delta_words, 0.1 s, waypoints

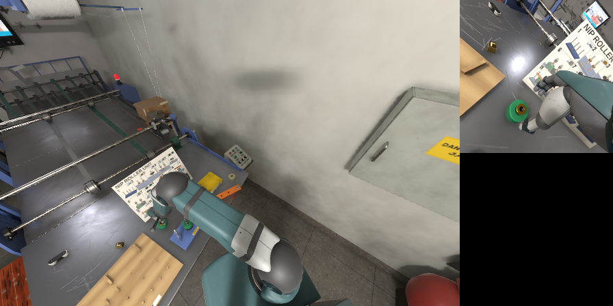R -418 902 381, 1 100 0, -87 1 50, 72, tips 15 3 125, 24 90 125, 6 90 126. Base. Camera 993, 0 69 72, 100 0 0

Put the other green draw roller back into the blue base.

R left 2 down 16 tipleft 1t500500500i500500500m500500500 B500500500
